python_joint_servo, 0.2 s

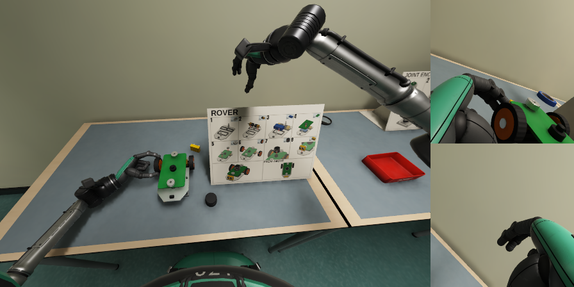R joints 81 46 -61 108 50 -67 39, 589 -106 1141, 34 7 -94, 88 32 34, 66, tips 15 6 124, 24 87 126, 6 87 125, -10 40 66, -21 39 59. L joints -8 40 -4 91 141 -44 -40, 449 221 868, 13 -96 -26, -96 -6 -26, 53, tips 15 -13 124, 25 -80 125, 7 -81 125, -10 -43 56, -22 -42 51. Torso joints 289. Base. Head -2 42. Camera 118 -2 1343, 68 -2 -73, -3 -100 0
right.servo_j([1.420, 0.806, -1.066, 1.885, 0.864, -1.172, 0.688])
right.gripper.move(0.066)
right.move_thumb(0.015, 0.006, 0.124)
right.move_index(0.024, 0.087, 0.126)
right.move_middle(0.006, 0.087, 0.125)
right.move_ring(-0.010, 0.040, 0.066)
right.move_little(-0.021, 0.039, 0.059)
left.servo_j([-0.137, 0.698, -0.077, 1.582, 2.454, -0.762, -0.701])
left.gripper.move(0.053)
left.move_thumb(0.015, -0.013, 0.124)
left.move_index(0.025, -0.080, 0.125)
left.move_middle(0.007, -0.081, 0.125)
left.move_ring(-0.010, -0.043, 0.056)
left.move_little(-0.022, -0.042, 0.051)
torso.move(0.289)
base.move(0.000, 0.000, 0.000)
head.move(-0.030, 0.742)

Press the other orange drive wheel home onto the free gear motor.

right.servo_j([1.382, 0.880, -1.056, 1.976, 1.024, -1.073, 0.452])
right.move_middle(0.006, 0.087, 0.126)
left.servo_j([-0.127, 0.694, -0.083, 1.572, 2.456, -0.774, -0.700])
left.gripper.move(0.055)
left.move_thumb(0.015, -0.012, 0.124)
left.move_index(0.025, -0.082, 0.125)
left.move_middle(0.007, -0.083, 0.125)
left.move_ring(-0.011, -0.043, 0.056)
left.move_little(-0.021, -0.042, 0.051)
